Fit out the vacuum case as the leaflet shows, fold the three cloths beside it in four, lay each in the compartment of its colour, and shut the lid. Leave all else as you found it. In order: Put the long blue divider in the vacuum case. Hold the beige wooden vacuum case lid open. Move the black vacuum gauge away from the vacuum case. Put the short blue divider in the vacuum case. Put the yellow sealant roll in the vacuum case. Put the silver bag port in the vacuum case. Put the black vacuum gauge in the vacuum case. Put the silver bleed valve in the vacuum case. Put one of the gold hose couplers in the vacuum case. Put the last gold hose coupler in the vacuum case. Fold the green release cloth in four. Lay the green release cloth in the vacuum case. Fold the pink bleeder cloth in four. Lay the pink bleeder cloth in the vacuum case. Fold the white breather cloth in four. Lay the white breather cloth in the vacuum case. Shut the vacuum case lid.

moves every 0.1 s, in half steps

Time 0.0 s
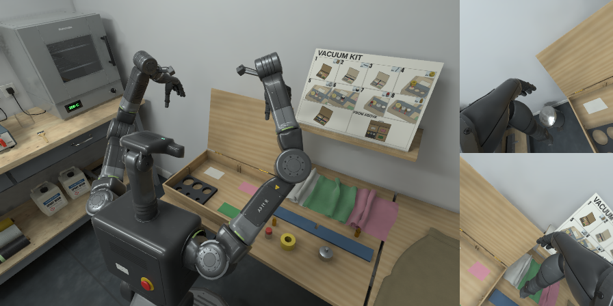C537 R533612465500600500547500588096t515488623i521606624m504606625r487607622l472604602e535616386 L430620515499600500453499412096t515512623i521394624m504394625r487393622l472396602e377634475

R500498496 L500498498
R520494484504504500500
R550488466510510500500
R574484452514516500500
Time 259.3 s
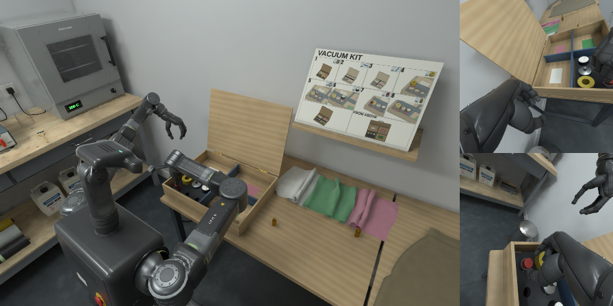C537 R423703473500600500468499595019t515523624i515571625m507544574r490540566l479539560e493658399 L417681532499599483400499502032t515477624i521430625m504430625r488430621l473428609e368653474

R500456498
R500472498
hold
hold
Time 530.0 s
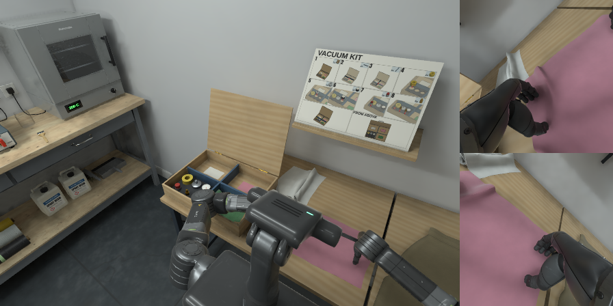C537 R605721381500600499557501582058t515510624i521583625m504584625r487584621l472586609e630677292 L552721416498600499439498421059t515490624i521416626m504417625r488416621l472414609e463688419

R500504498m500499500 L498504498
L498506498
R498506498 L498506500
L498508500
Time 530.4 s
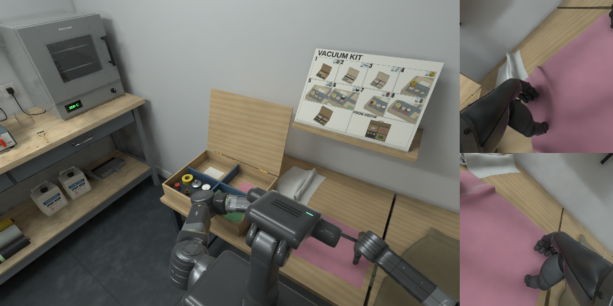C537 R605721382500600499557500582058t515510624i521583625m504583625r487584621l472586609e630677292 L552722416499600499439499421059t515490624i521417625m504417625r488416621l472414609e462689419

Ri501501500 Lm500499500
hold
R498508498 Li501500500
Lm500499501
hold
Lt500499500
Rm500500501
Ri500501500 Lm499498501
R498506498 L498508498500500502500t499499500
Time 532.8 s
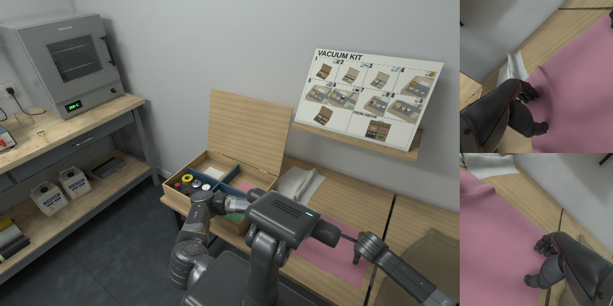C537 R605721382501600500557499582056t515510625i521582625m504582625r487581622l472584609e630677292 L552722416500600501439501421056t515490624i521419625m504418625r488418621l472416610e462689418

Ri500495500m500495500r500495500l500496500 L498504498i500505500m500505500r500505500l500504500
R500504498t500505500i500495500m500496500r500495500l500496500 L498504500500500500500i500505500m500505500r500505500l500504500
Rt500505500m500496500r500495500l500496500 Lt500495500i500505500m500505500r500505500l500504500
Rt500505500i500495500m500495500r500495500l500496500 Li500505500m500505500r500505500l500504500
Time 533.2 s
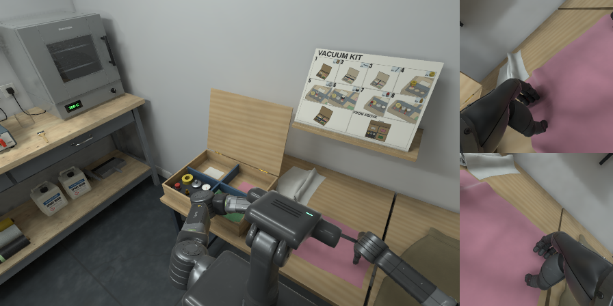C537 R605721382501600500557499582049t515512624i521577625m504576625r487575622l472578609e630677292 L552722416500600501439500421048t515486624i521425625m504424625r488424621l472421609e462689419

Rt500505500i500495500m500495500r500495500l500496500 Lt500495500i500505500m500505500r500505500l500504500
Rt500505500i500495500m500496500r500495500l500495500 Lt500495500i500505500m500505500r500505500l500504500
Rt500505500i500495500m500496500r500495500l500495500 Lt500495500i500505500m500505500r500505500l500504500
Rt500506500i500495500m500496500r500495500l500495500 L500506498t500495500i500505500m500505500r500504500l500504500
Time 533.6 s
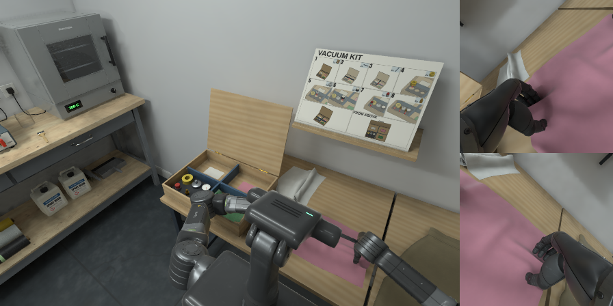C537 R605721381501600500557499582041t514515624i521572625m504571625r487569622l472573609e630677292 L552722416500600501439500421039t515484624i521430626m504430625r488430621l472426609e462689418

Ri500495500m500496500r500495500l500495500 Lt500495500i500506500m500505500r500504500l501505500
Rt501506500i500495500m500496500r500495500l500495500 Lt501494500i500506500m500505500r500504500l501505500
R500506498t501506500i500494500m500496500r500495500l500495500 L498504500t501494500i500506500m500505500r500504500l500505500
Ri500494500m500496500r500495500l500494500 Lt501494500i500506500m500505500r500504500l500505500
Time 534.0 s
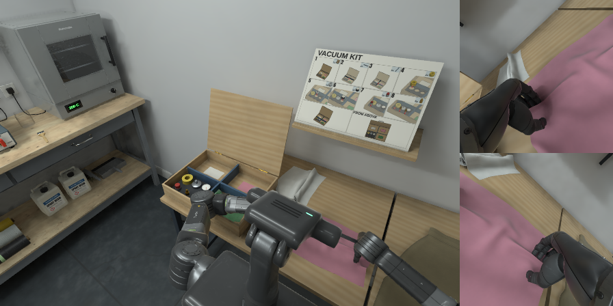C537 R605721381501600500557499582032t515519624i521567626m504566625r487563622l472567609e630677292 L552722416500600501439500421030t514480624i521436626m504436625r488435621l473432610e462689418

Rt500506500i500494500m500496500r500495500l500494500 Lt501494500i500506500m500505500r500504500l500505500
Rt500506500i500494500m500496500r500495500l501494500 Lt500494500i500506500m500505500r500504500l500506500
R500504498t500506500i500494500m500496500r500495500l501494500 L498506498t500493500i500507500m500505500r500504500l500506500
Rt500507500i500494500m500495500r500495500l500494500 Lt500493500i500507500m500505500r500504500l500506500
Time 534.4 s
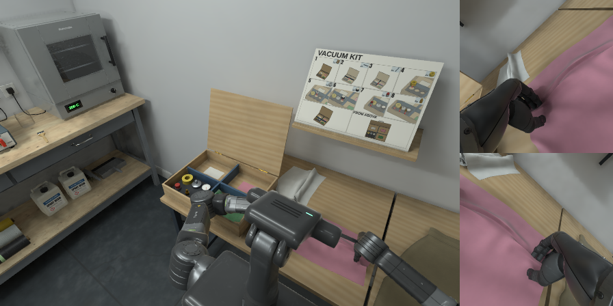C537 R605721381501600500557499582022t515524625i521560626m504561625r487557622l473559609e630677292 L552722416500600501439501421019t515475625i521442626m504442626r488440621l472439610e462689418

Rt500507499i500493499m500495500r500495500l500494500 Lt500493500i500508499m500505500r500504500l500506500
Rt500507499i500493499m500495500r500495500l500494500 Lt500493500i500509498m500505500r500505500l500506500
Rt500507500i500493500m500495500r500495500l500494500 Lt500492500m500506500r500505500l500506500
Rm500495500r500495500l500495500 Lt500492500m500506500r500505500l500506500
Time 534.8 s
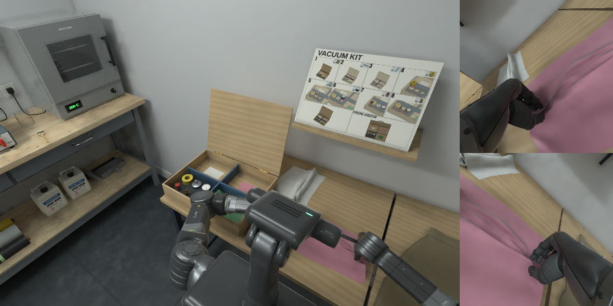C537 R605721381501600500557499582009t515530624i521553626m504555625r487551622l472552610e630677292 L552722416500600501439500421006t514470625i521451625m504448626r488446622l472446610e462689419

Rt500505500i500494499m500495500 Lt501497499m500506499r500505500
Rt501507500m500495500 Lt501489497i500504498m500503498r500506500l501503499
Rt501508500m500495500 Lt502479493i499509496m500505497
Rt501506499m500499500 Lt503471490i499513494m501507496
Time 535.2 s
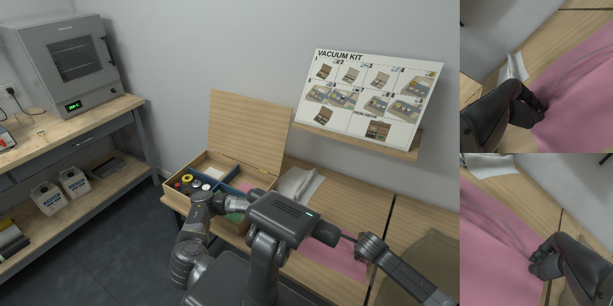C537 R605721381501600500557499582002t515533626i521550626m504550626r487547622l472549610e631677292 L552722416500600501439501421001t515467625i521452625m504450626r488452622l473451609e462689418

R500506500t501516495i499491496m500496498
Rt502524491i498487494m501494497
Rt503528489i498485493m501492496
hold
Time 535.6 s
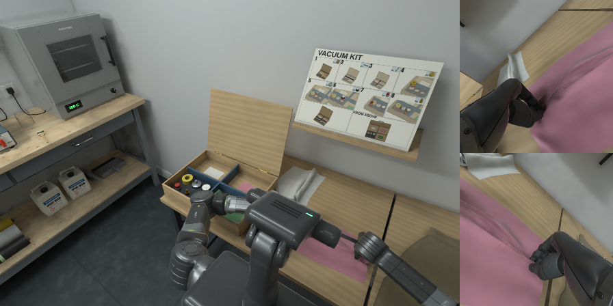C537 R604721381501600500557499582000t514535625i520550625m504549626r487547622l472549610e630677292 L552721416500600501439501421000t514465624i517451625m505450626r488453622l473451609e462689418

hold
hold
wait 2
R500504500500502500500 L500506500498500502500
hold
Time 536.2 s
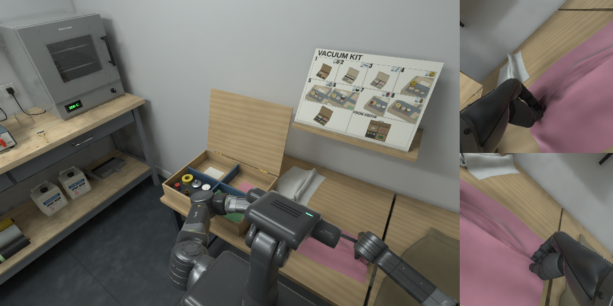C537 R604721381500600500558500582000t514535625i518550625m504549626r487547622l472549610e630677292 L552721416500600501439500421000t514464624i517451625m505450626r488453622l473451609e462689419

R502502500 L498504500
L498504500
R500502500500500500500
L498504500
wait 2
R502498498 L498502500
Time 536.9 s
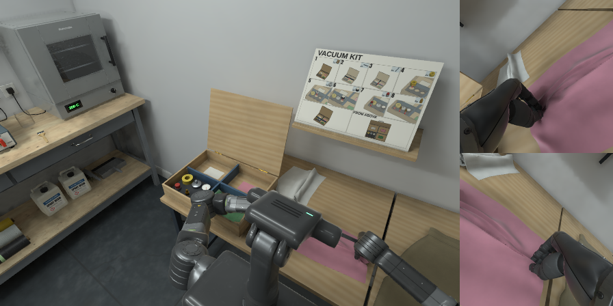C537 R604721381500600500558500582000t514535625i518550625m504549626r487547622l472549610e630677292 L552721416500600500439500421000t514464624i517451625m505450626r488453622l473451609e462689419

R502494500 L498498502
R502490500 L498496502
R502488500 L500494502
R502488500 L500492502
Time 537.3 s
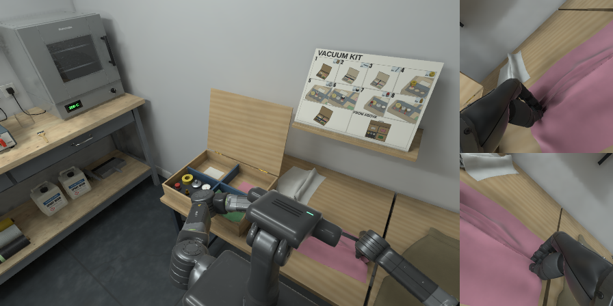C537 R605720382500600500558500582000t514535625i518550625m504549626r487547622l472549610e631677292 L553720417499600500439500421000t514464624i517451625m505451626r488453622l473451609e462688419

R500488500 L500490502
R500484502 L500486504
R500478502 L502480506
R502478504 L504478504
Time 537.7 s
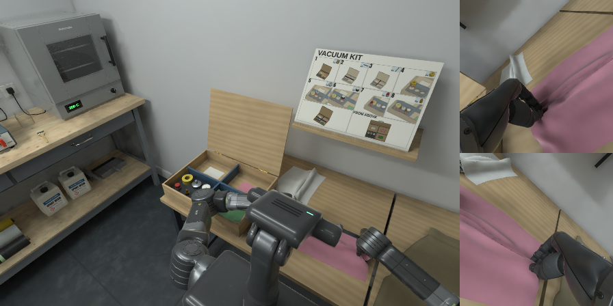C537 R606716382500600500558500582000t514535625i518550625m504549626r487547622l472549610e631675292 L553717418499600500439500421000t514464624i517451625m505451625r488453622l473451609e463687419

R502478504 L504478504
R500478504 L504478506
R500478504 L502478506
hold
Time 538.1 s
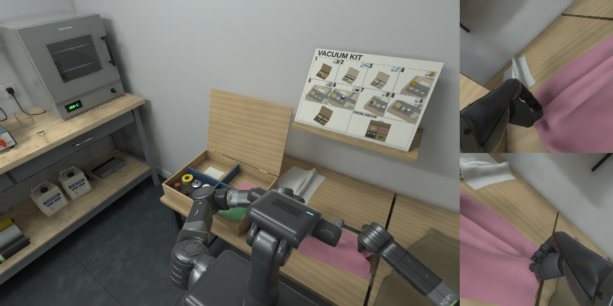C537 R606712383500600500558500582000t514536625i518550625m504549625r487547622l472549610e631674294 L554713419499600500439500421000t514464624i517451625m505451625r488453622l473451609e465685420

L500494500
hold
hold
L498498498
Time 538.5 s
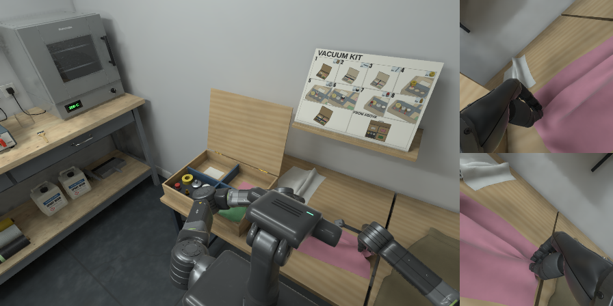C537 R606712383500600500558500582000t514536625i518551625m504549625r487547622l472549610e631673294 L554713419499600500439500421000t514464624i517451625m505451625r488453622l473451609e465685420

hold
hold
hold
hold
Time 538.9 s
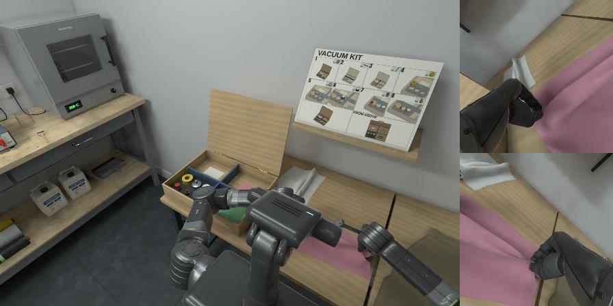C537 R606712383500600500558500582000t514536625i518551625m504549625r487547622l472549610e631673294 L554713419499600500439500421000t514464624i517451625m505451625r488453622l473451609e465685420

hold
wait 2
R504480506 L504480508
R510462514 L510462516
R512452518 L514454518
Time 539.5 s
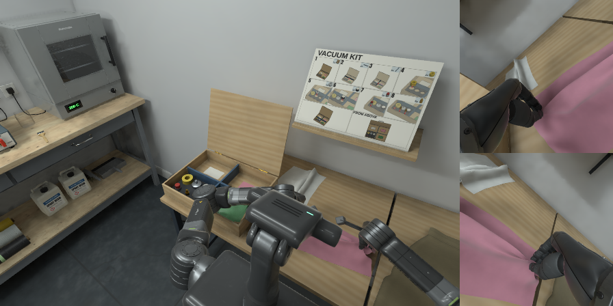C537 R607709385500600500558500582000t514536625i518551625m504549625r487547622l472549610e631672295 L555709421499600500439500421000t514464624i517451625m505451625r488453622l473451609e466683420

R512454516 L514456516
R512452516 L514454518
R512456516 L512454518
R512460516e498476516 L512462518
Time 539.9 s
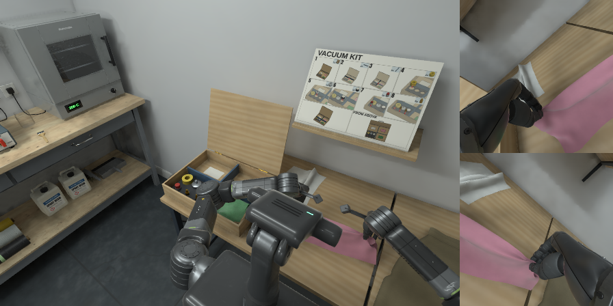C537 R610700388500600500558500582000t515536625i518551626m504548625r487547622l472549610e630668298 L558701425499600500439500421000t514464624i517451625m505451625r488453622l473451609e470679421

R514466518 L514466520e514476504
R512470518 L514470520
R512470518 L514468518
R514470518t503525490 L514470518
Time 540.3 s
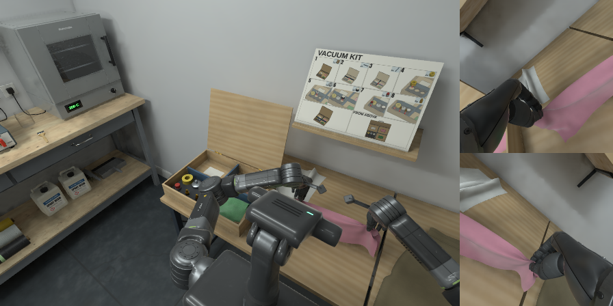C537 R613693392500600500558500582000t515536625i518551626m504548625r487547622l472549610e630664301 L562694429499600500439499421000t514464624i517451625m505451625r488453622l473451609e473674422

R512470518 L512472518
R506480512 L506482512
hold
hold
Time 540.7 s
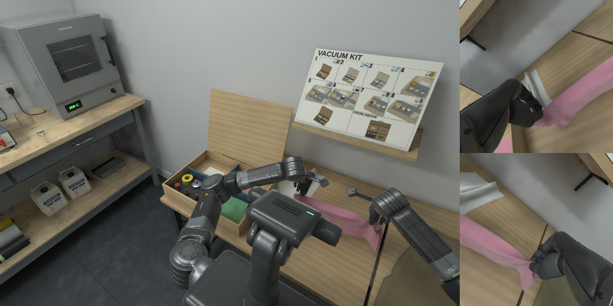C537 R615690395500600500558500582000t515536625i518551626m504548625r487547622l472549610e629662303 L563691432499600500439500421000t514464624i517451625m505451625r488453622l473451609e475672422

hold
L498498498
hold
hold
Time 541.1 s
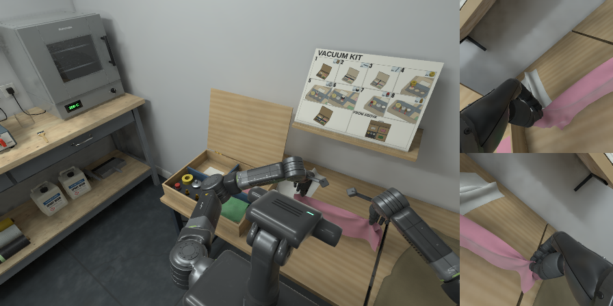C537 R615690395500600500558500582000t515537625i518551626m504548625r487547622l472549610e629662303 L563691432499600500439500421000t514464624i517451625m505451625r488453622l473451609e475672422

hold
hold
hold
hold
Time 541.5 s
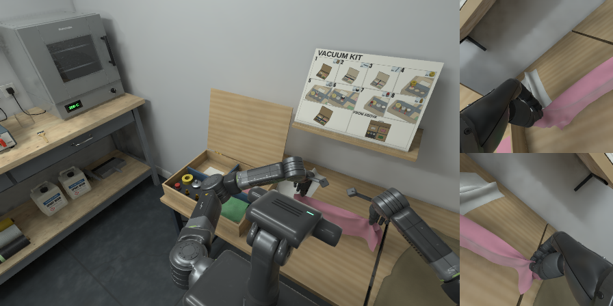C537 R615690395500600500558500582000t515537625i518552626m504547625r487547622l472549610e629662303 L563691432499600500439500421000t514464624i517451625m505451625r488453622l473451609e475672422

hold
hold
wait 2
R502488502 L502490502
R504480506 L504480506
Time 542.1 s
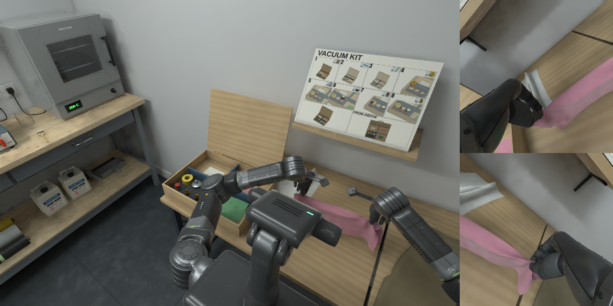C537 R616688396500600500558500582000t515537625i518552626m504547625r487547622l472549610e629662303 L564690432499600500439500421000t514464624i517451625m505451625r488453622l473451609e476672422

R506474508 L506474508
R504478508 L504478508
R498492500 L498492500
R490506490 L492506488
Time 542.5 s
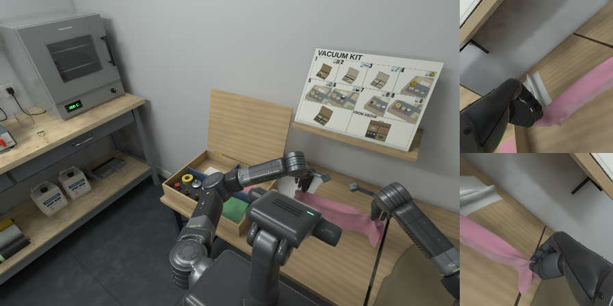C537 R616686397500600500558500582000t515537625i518552626m504547625r487547622l472549610e629660305 L564687433499600500439500421000t514464624i517451625m505451625r488453622l473451609e477670422

R488514482 L486514482
R486516482 L486514482
R484518480 L484516480
R484520478 L484520476
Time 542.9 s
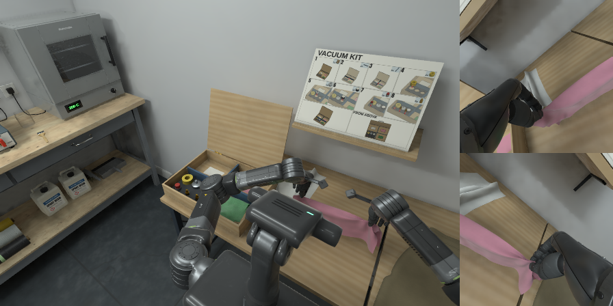C537 R613690393500600500558500582000t515537625i518552626m504547625r487547622l472549610e630663302 L562691429499600500439500421000t514464624i517451625m505451625r488453622l473451609e474672422

R484520474 L482522476
R482520474 L482522476
R482520476 L482522476
R482522476 L482520476
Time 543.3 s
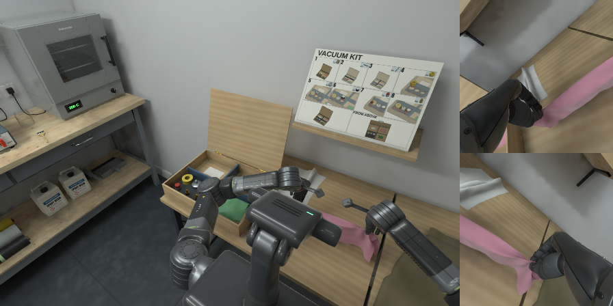C537 R610695388500600500558500582000t515537625i518552626m504547625r487547622l472549610e631665299 L558696424499600501439500421000t514464624i517451625m505451625r488453622l473451609e471676422

R482520476 L482520476
R484518478e504504486 L484520478
R486518478 L486518478e486506500
R484520478 L484518478
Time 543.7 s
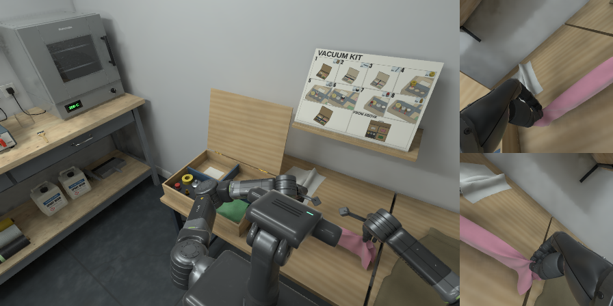C537 R607699383500600500558499582000t515537625i518552626m504547625r487547622l472549610e631667295 L555700420499600500439500421000t514464624i517451625m505451625r488453622l473451609e468678421

R484520478 L484516480
R484520478 L484520480
R484518480 L484520480
R484518478 L482520478
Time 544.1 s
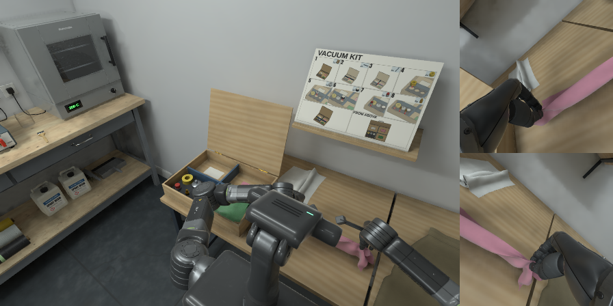C537 R604704379500600500558500582000t515537625i518552626m504547625r487547622l472549610e632669293 L552705416499600500439500421000t514464624i517451625m505451625r488453622l473451609e466681421

R484520478 L484520478
R484522478 L484522478
R484522478 L484522478
R484520478 L484520478
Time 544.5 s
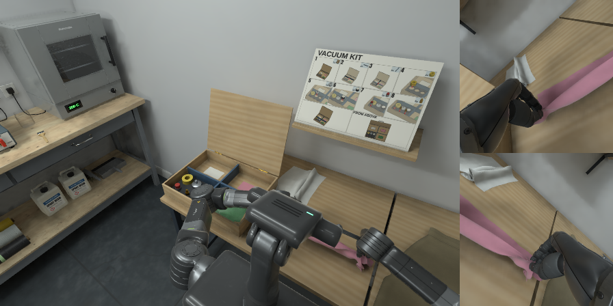C537 R600708375500600500558500582000t515537625i518552626m504547625r487547622l472549610e632671290 L549709411499600500439500421000t514464624i517451625m505451625r488453622l473451609e463684420

R484522478 L484522478
R484522478 L484520478
R488518482 L486518482
R488516486 L488516484
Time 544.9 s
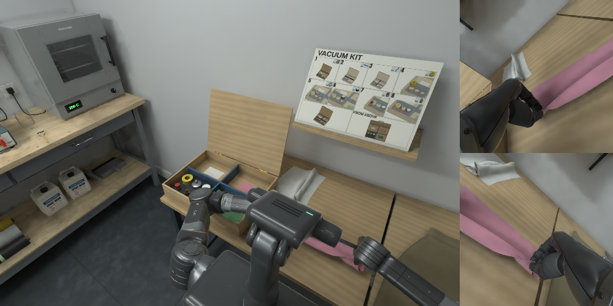C537 R598713371500600500558500582000t515537625i518552626m504547625r487547622l472549610e632674288 L546714407499600500439500421000t514464624i517451625m505451625r488453622l473451609e461686419

R490516488 L490516486
R490514488 L490516488
R490514486 L492514488
R492514488 L492514488
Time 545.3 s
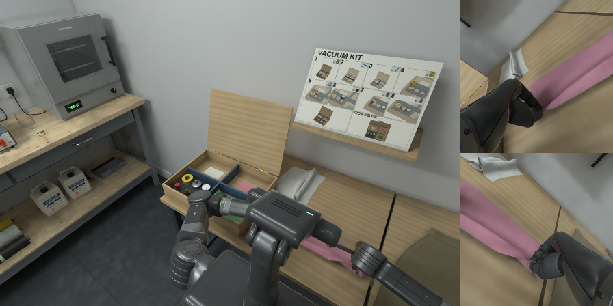C537 R596717369500600500558500582000t515537625i518552626m504547625r487547622l472549610e632676286 L544717405499600500439500421000t514464624i517451625m505451625r488453622l473451609e460689419

R494508492
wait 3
L498498498
Ri501483493m501495497 Lm500506497
R498500498t502515494i501491497m500502499r500506501l499506501 L498500498t503485494i503507497m499499498r499494501l498494501
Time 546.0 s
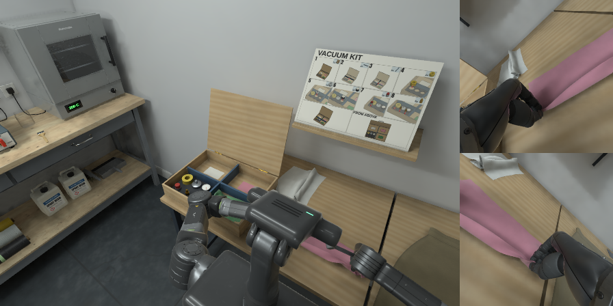C537 R595717368500600500558500582000t515537625i519552626m505548625r487547622l472549610e632676286 L544718404499600500439500421000t514464624i517451625m505451625r488453622l473451609e459689418

Rt501498498i502508500m500515501r500513501l498515501 L498500498t502502499i503492501m499487500r499486501l498483502
R498502496t500486500i502514500m499520501r500523500l499523501 L496502496t501514500i502478502m500482501r499477501l500480501
R498500496t500482500i501521499m500517500r500518500l501522499 Lt500518501i501477500m500479501r500482500l501484500
R496500496t499485501m500514500r501509499l502513498 Li501483499r501491499l501493499
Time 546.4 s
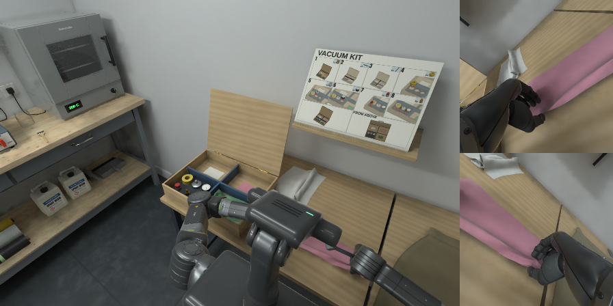C537 R595718368500600500558500582028t515524624i521568626m504567625r487569622l471573610e632677286 L543719404499600500439500421030t515476624i520430626m504432626r487431622l472431610e459690418

R496500498t500494500i500509499m500507500r500506499 L498500498t500506500i501494499r501494499l501493499
R496502498t500499500i500502500 L498502498
L496502496
R498500498
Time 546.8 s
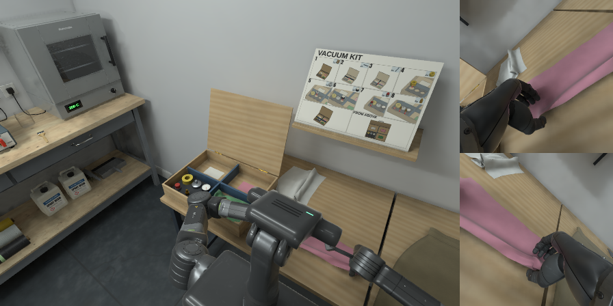C537 R595719367500600500558500582036t515521624i521573625m504572625r487573621l472575609e631677286 L543720404499600500439500421037t515479624i521427626m504428625r488427622l473425609e459690418

hold
hold
hold
R500488498t500495500i500505500m500506500r500506500l500505500e502488502 L498490500t500505500i500495500m500494500r500495500l500494500
R500480498t500489500i500511500m500511500r500511500l500510500 L498480500t500511500i500489500m500489500r500489500l500489500
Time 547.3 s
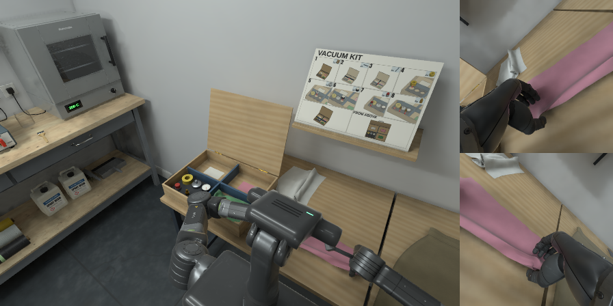C537 R595718367500600500558500582038t515520624i521573625m504573625r487574621l472576609e632676286 L543719404499600500439500421038t515480624i521426626m504427625r488426622l473424609e459690418

R500476498l501508500 L498476500
R498476496 L498476500e504484506
R498476498l500503500 L498478500e504484506
R502476498500496500500 L498478500500502500500
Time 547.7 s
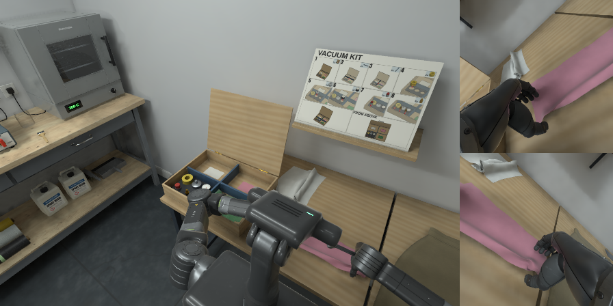C537 R595714367500600500558500582058t515510624i521583625m504583625r487584621l473585609e632674286 L543715404499600500439500421058t515490624i521417626m504417625r488416622l473414609e460687419

R512476498500486500500 L504478500500514500500
R522474496500474500500 L510478502500528500500
R528472496500466500500 L512480502500534500500
R528472494500464500500 L510480504500534500500
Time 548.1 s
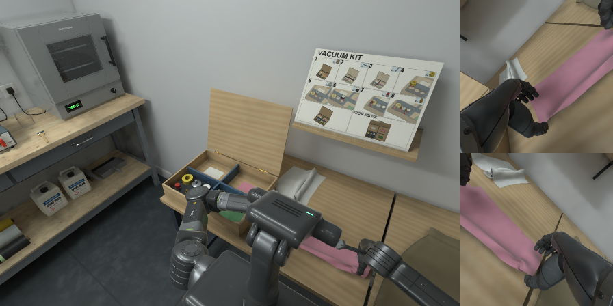C537 R599709366500600500544500590058t515510624i521583625m504583625r487584621l472586609e633671279 L545711404499600500427499432059t515490624i521416626m504417625r488416622l473414609e458685420

R528472494500466500500 L510480502500534500500
R526472496500466500500 L510480502500534498500
R528472496500466500500 L510480504500534498500
R528472496500466500500 L510480504500534500500
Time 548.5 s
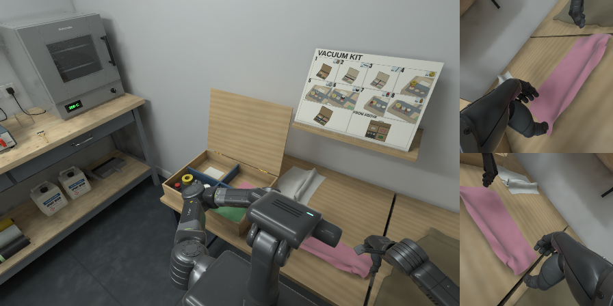C537 R605703366500600500520500598058t515510624i521583625m504583625r487584621l472586609e633668271 L547707405499600501412500452059t515490624i521416626m504417625r488416622l473414609e455682421

R528472496500466500500 L510480504500534500500
R528472496500464500500 L510480504498536500500
R528472494500464500500e500486486 L510480504498536500500e498484504
R528472496500468500500 L510482504500532500500
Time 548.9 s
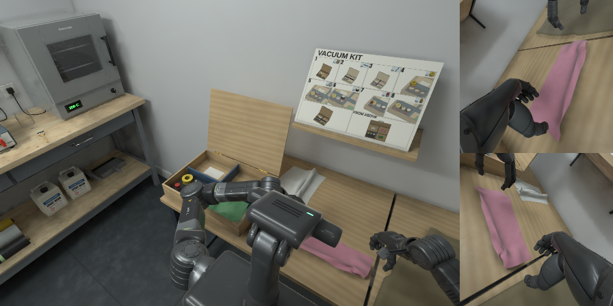C537 R611698365500600499494501600058t515510624i521583625m504583625r487584621l472586609e633666267 L550703406499600500403499476059t515490624i521416626m504417625r488416622l473414609e454680421

R518480498502480500500 L506488502500520498500
hold
R498498498
hold
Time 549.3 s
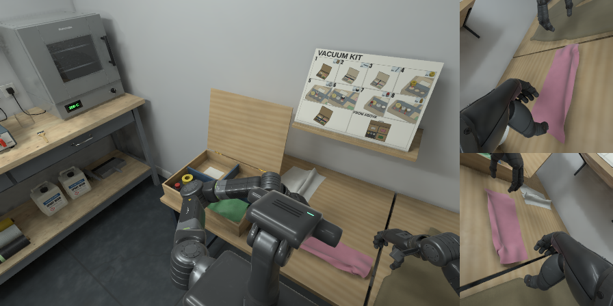C537 R614696365500600500485500599058t515510624i521583625m504583625r487584621l472586609e633665266 L551702406499600500401499485059t515490624i521416626m504417625r488416622l473414609e455679421

hold
R518510496504486502500 L514504490500514500500
R540520492510474506500 L532512482500530500500
R552524490512470508500 L540518478500536500500
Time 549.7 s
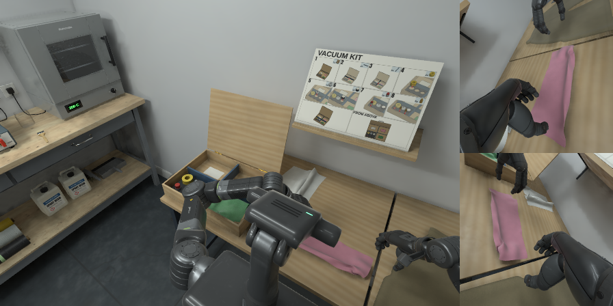C537 R617698364498600503476496597058t515510624i521583625m504583625r487584621l472586609e633666264 L554703405499600500400499495059t515490624i521416626m504417625r488416622l473414609e458680421

R552524490512468508500 L540518478500536500500
R550522490514468506500 L538516478500536500500
R550522490514468506500 L538516478500538498500
R550522492512468506500 L538516478500538498500
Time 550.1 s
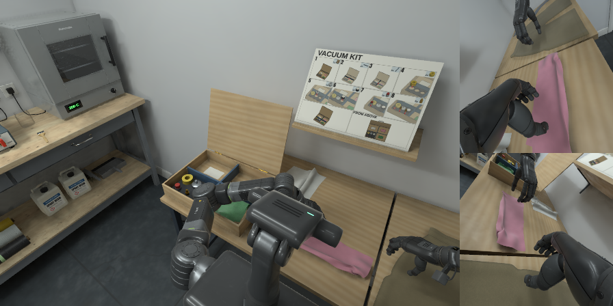C537 R628703362491599511456486589058t515510624i521583625m504583625r487584621l472586609e632670262 L562707400499600501402499521059t515490624i521416626m504417625r488416622l473414609e467682421

R550524494512468508500 L540516478500536498500
R550524494514468508500 L540514478500536498500
R550524492514468506500 L538516478500536498500
R550524492512468506500 L536516478500538500500
